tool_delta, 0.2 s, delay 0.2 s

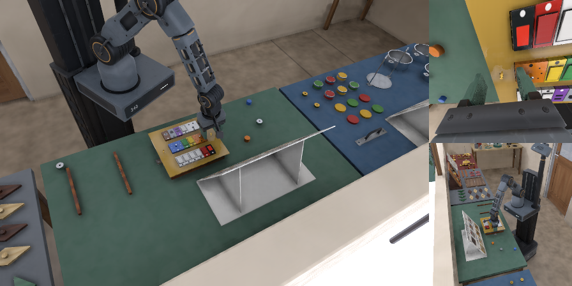R 43 847 742, 7 100 3, -88 7 -47, 58. Base. Camera 919, 5 78 63, 100 -6 0

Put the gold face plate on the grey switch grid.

R499503499499500500498
